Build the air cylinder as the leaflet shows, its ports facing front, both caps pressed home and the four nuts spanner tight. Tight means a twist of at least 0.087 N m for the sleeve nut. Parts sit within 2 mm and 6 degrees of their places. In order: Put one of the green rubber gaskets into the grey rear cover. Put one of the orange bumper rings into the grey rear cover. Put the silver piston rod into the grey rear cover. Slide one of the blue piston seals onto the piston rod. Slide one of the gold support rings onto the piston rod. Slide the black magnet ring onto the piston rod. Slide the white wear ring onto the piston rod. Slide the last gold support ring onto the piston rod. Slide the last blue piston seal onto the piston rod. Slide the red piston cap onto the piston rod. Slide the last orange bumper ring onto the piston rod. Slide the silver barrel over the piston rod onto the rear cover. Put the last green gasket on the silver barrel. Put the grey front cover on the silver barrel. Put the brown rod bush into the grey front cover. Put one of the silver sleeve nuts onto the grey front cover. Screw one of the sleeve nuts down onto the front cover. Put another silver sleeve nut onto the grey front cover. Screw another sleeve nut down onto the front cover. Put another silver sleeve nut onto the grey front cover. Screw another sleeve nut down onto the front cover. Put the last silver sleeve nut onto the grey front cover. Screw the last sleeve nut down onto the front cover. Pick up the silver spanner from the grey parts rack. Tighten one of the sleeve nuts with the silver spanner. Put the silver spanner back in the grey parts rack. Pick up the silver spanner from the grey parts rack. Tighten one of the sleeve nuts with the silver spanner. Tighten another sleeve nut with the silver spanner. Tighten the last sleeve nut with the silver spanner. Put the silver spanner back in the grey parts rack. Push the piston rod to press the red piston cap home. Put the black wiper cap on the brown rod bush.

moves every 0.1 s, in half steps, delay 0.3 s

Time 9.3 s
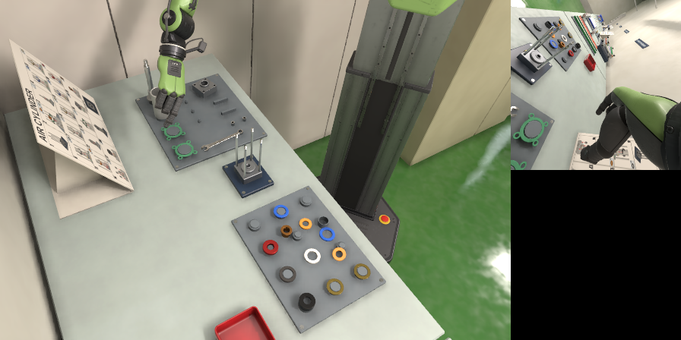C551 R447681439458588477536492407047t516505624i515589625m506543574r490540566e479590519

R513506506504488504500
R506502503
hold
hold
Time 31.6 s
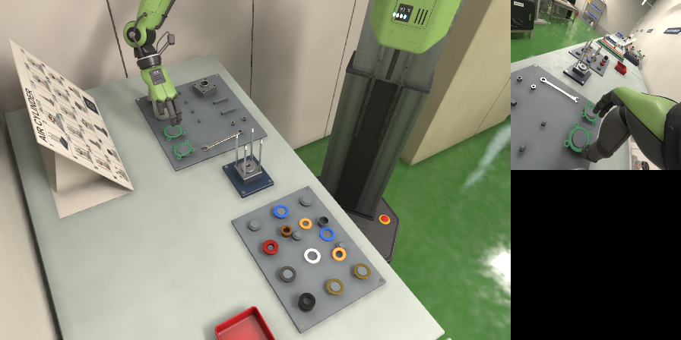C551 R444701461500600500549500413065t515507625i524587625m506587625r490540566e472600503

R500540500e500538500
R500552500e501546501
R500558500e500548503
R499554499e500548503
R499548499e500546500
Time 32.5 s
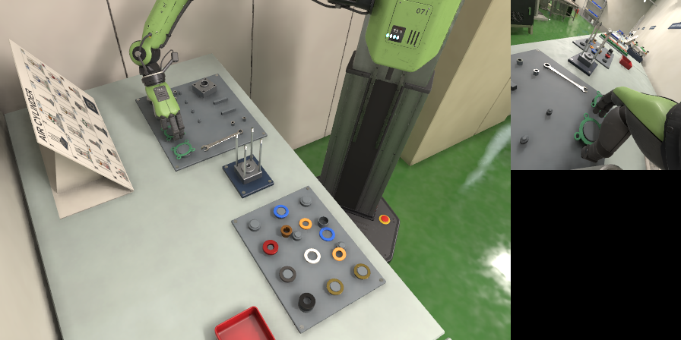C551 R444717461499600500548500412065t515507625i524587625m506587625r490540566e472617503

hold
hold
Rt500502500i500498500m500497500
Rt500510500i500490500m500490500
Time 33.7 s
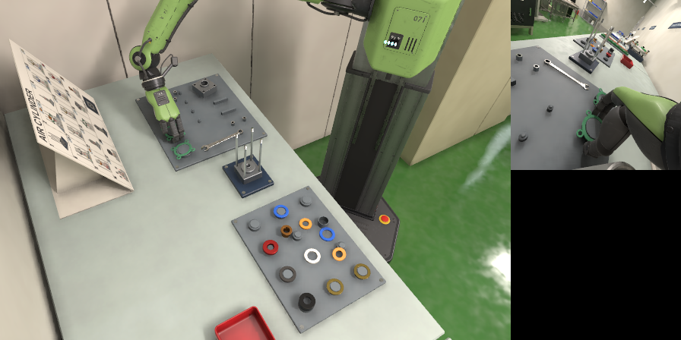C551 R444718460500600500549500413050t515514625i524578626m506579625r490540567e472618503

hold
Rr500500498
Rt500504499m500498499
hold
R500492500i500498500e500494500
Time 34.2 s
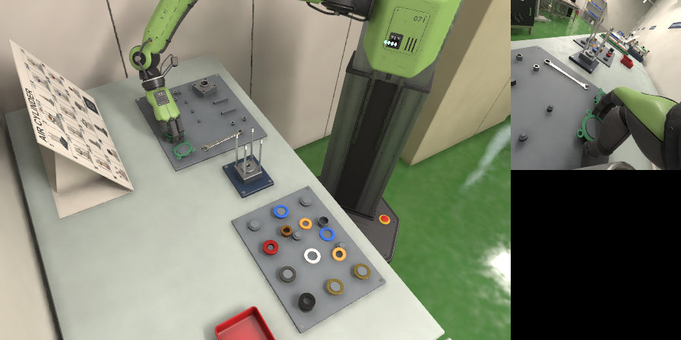C551 R444718460500600500549500413048t515514625i524578626m506578626r490540564e472618503

R500478500e500480500
R500468500e500468500
R503468500e500468500
R503480500e500480500
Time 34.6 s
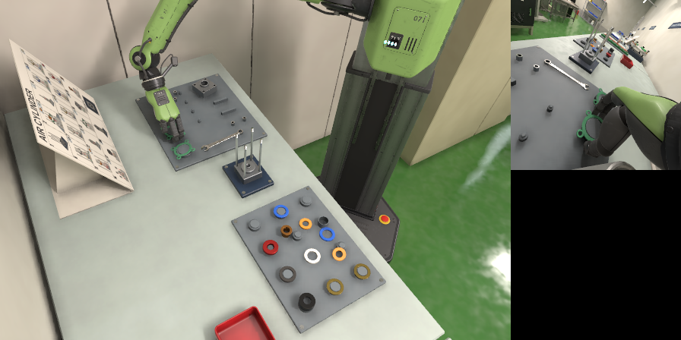C551 R444717461500600500549500413047t515515624i524578626m506577625r490540563e472616503

hold
hold
hold
hold
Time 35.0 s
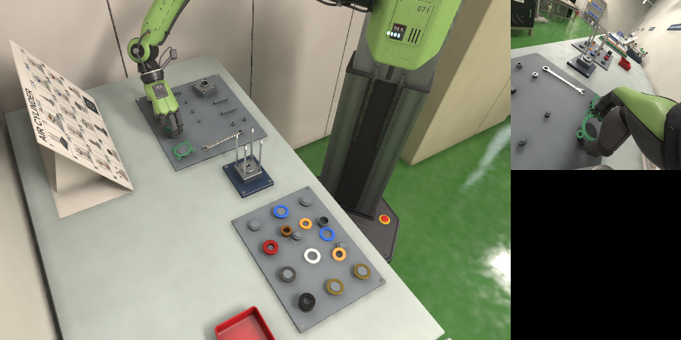C551 R444712460500600500549500413046t515516624i524578626m506576625r490540563e472612503

hold
hold
hold
hold
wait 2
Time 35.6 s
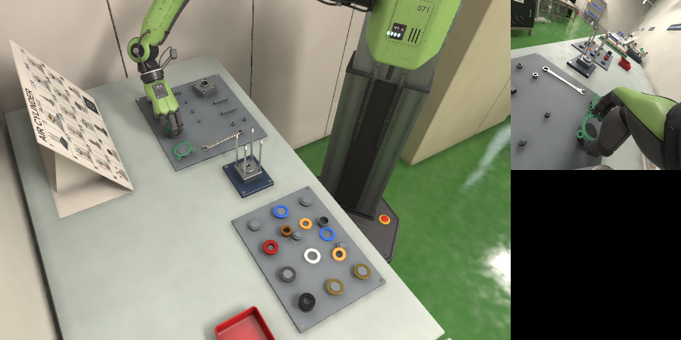C551 R444712460500600500549500413046t515516624i524578626m506576625r490540563e472612503

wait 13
R500494500
R500482500e500482500
R500464500e500466500
R503450500e500456500
R503440500e500452500
R501442501e499452499
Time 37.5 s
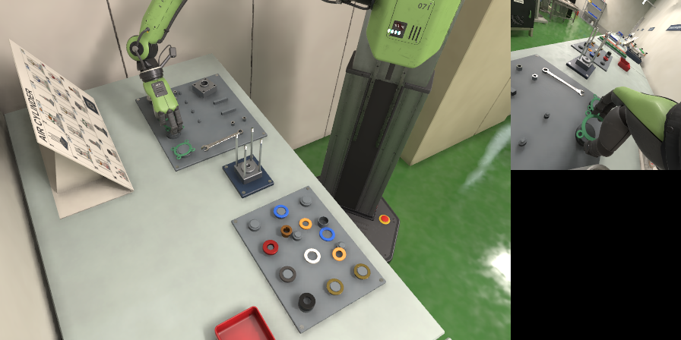C551 R444709460500600500549500413046t515516624i524578626m506576625r490540563e472608502

R501448501e500454500
R504450501e500454500
R504450501e500454500
R504452501e500454500
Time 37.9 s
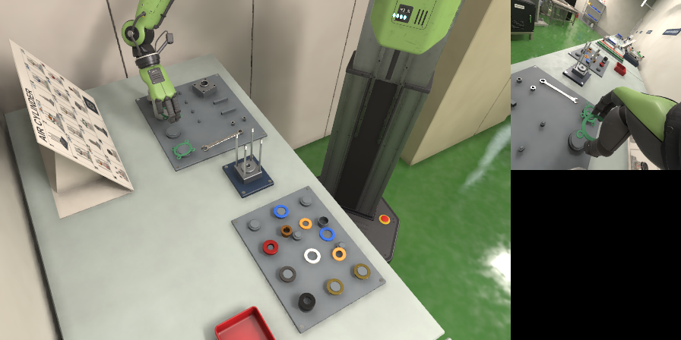C551 R443697460501600500549499413046t515516624i524578626m506576625r490540563e472598502

R504462501e500456503
R504478501e500472503
hold
hold
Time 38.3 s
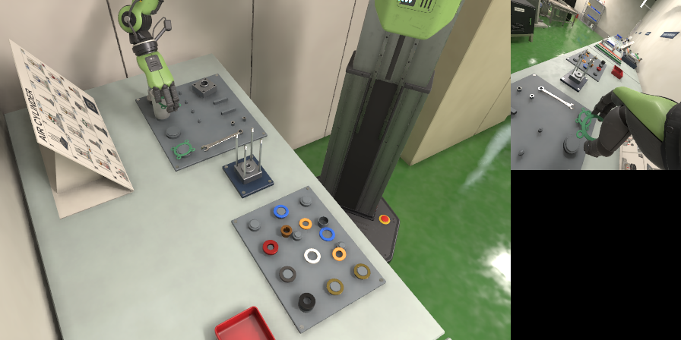C551 R444688460501600500549500413046t515516624i524578626m506576625r490540563e472588502

hold
hold
R500498497
R508498488
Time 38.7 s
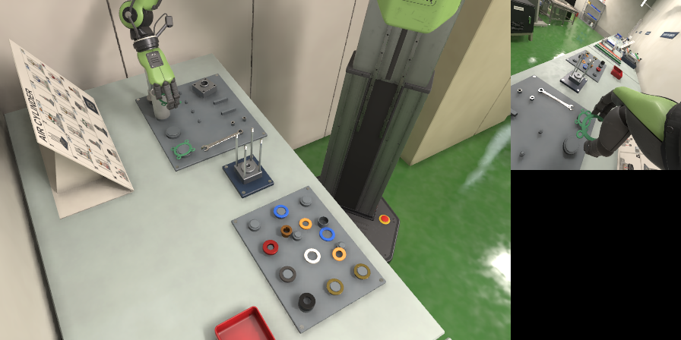C551 R444687461500600500549500413046t515516624i524578626m506576625r490540563e472587503

R516496476500500497500
R525494460501500496500
R533490449503500494500
R544488442503500494500
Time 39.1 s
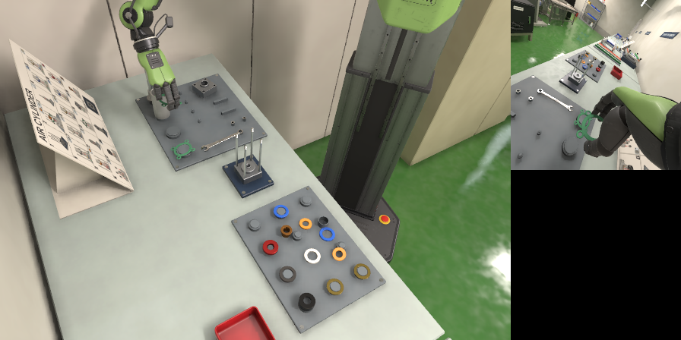C551 R445687458501600500549500413046t515516624i524578626m506576625r490540563e472586502

R551488441501500493500
R555486442501502493500
R555484445504502493500
R558484447504500493500
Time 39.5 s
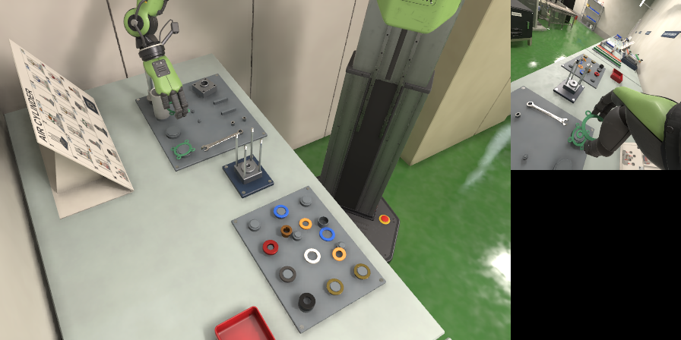C551 R454685447505600502549499413046t515516624i524578626m506576625r490540563e471582496

R561482450504500493500
R564480453504502493500
R566480457504502493500
R566480462505500494500
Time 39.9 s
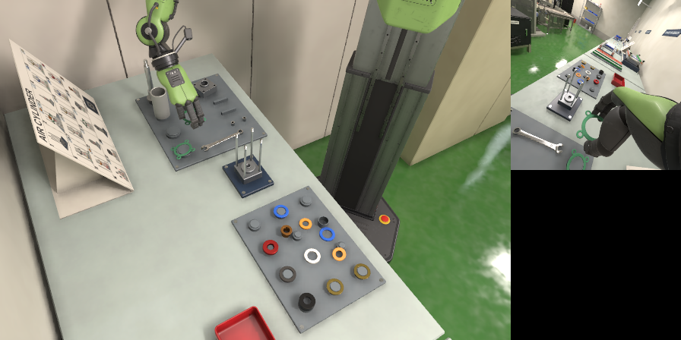C551 R466682436510599505548499412046t515516624i524578626m506576625r490540563e471578490

R569478465505500494500
R572478468505502494500
R572476473505502494500
R570476479507502493500
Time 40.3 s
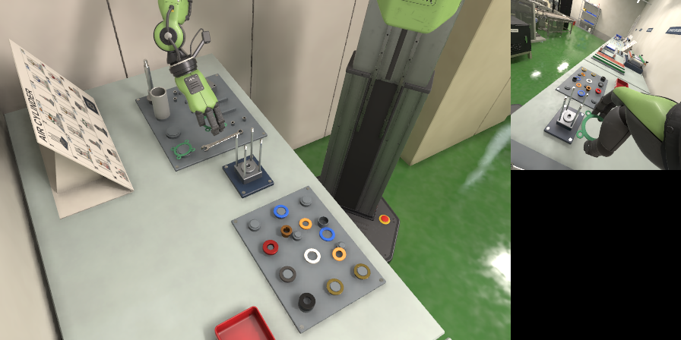C551 R480677428514599509547501412046t515516624i524578626m506576625r490540563e472572484

R563480487505502494500
R551484492505500497500
R534488495504500498500
R517494499
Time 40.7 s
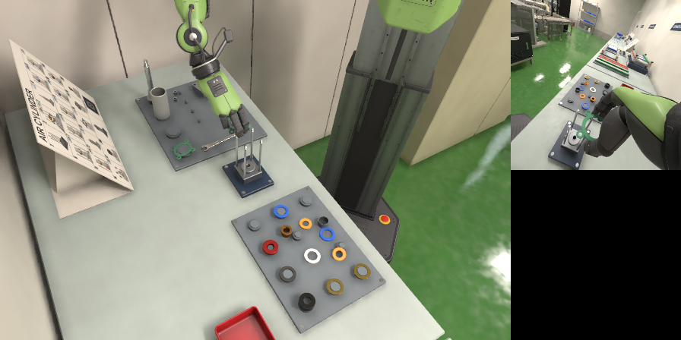C551 R495673423518597513546504411046t515516624i524578626m506576625r490540563e474567478

hold
hold
hold
hold
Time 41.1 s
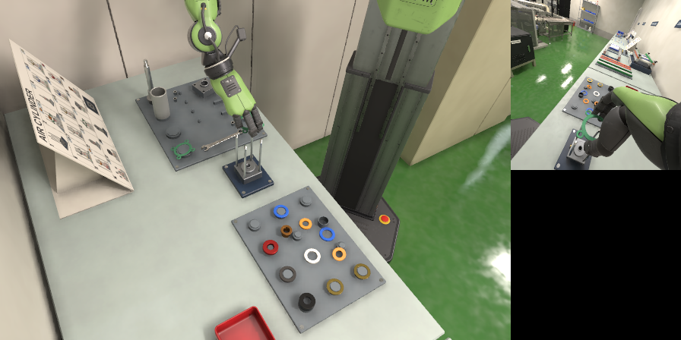C551 R500671423519597515546505411046t515516624i524578626m506576625r490540563e474565476

R501508499e500510500
R500524500e500526500
R500538500e500538500
R500542500e500542500
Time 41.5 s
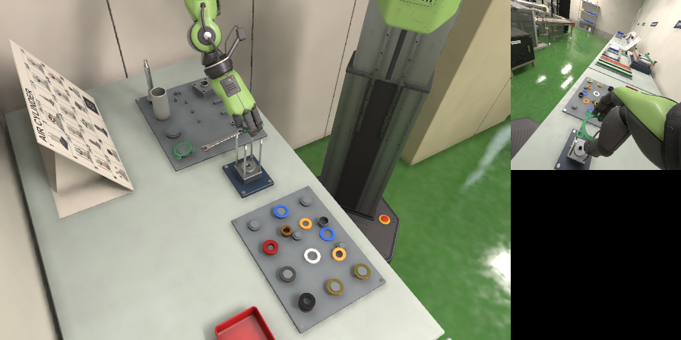C551 R499672423519597515546505411046t515516624i524578626m506576625r490540563e474565476

R501532499e500532500
hold
hold
hold
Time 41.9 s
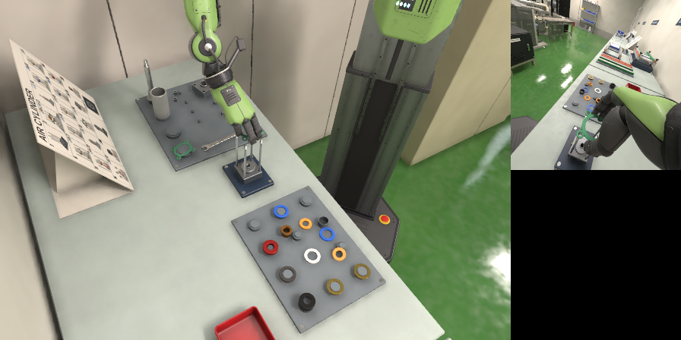C551 R499680423519597515546505411046t515516624i524578626m506576625r490540563e474573476

hold
hold
R500498500499500499500
R501496499497502497500
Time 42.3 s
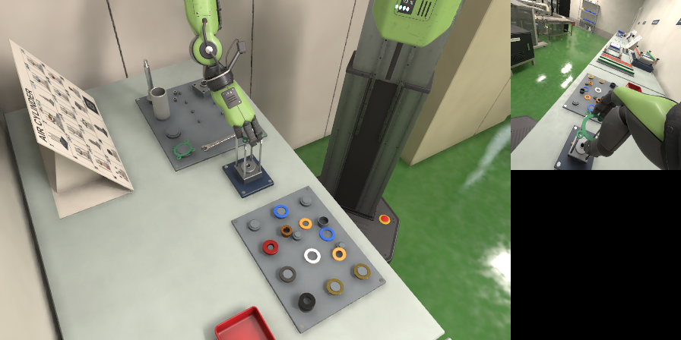C551 R500680423519597515546505411046t515516624i524578626m506576625r490540563e474573476

R501496499
R500498500499500499500
hold
hold
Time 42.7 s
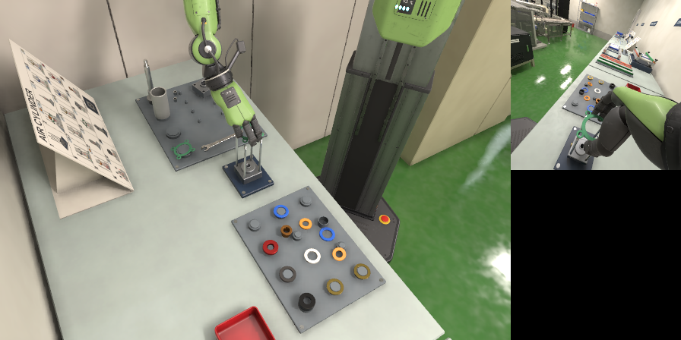C551 R500679423520597514545503411046t515516624i524578626m506576625r490540563e474574478

hold
R501508499e500510500
R501520499e500520500
R501524499e500526500
R500516500
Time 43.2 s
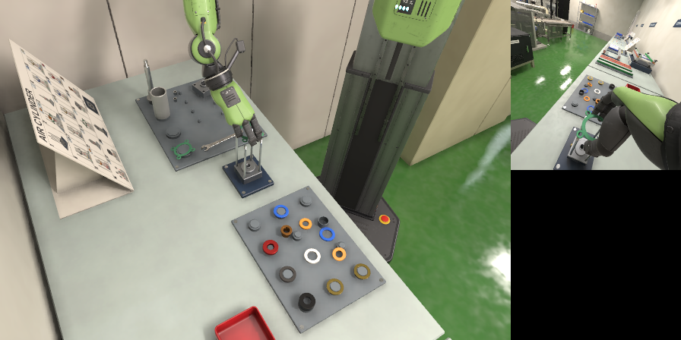C551 R500679423520597513545503411046t515516624i524578626m506576625r490540563e474574478

hold
hold
hold
hold
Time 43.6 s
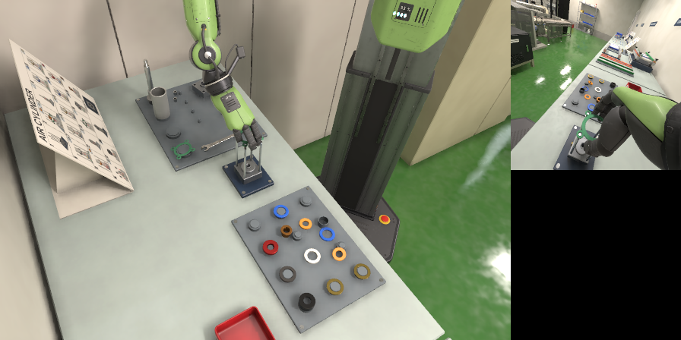C551 R500683422521597513545503411046t515516624i524578626m506576625r490540563e474578478

R501500499
R503498497
hold
R501498499
